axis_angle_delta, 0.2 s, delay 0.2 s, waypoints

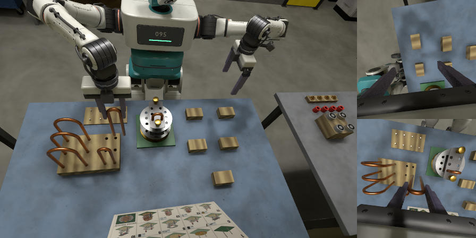R 518 -179 294, 0 -1 -100, -4 100 -1, 51. L 330 308 280, 0 0 -100, 100 4 0, 128. Base. Camera 898 -77 872, -52 18 -84, 11 98 15

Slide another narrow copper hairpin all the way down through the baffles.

right position: -2.3 4.0 4.3; rotation: 0.60 0.07 -0.80 0.5; gripper: 4.0
left position: 0.0 0.0 0.0; rotation: -0.60 -0.80 0.02 0.1; gripper: 12.7
base: 0.0 0.0 0.0
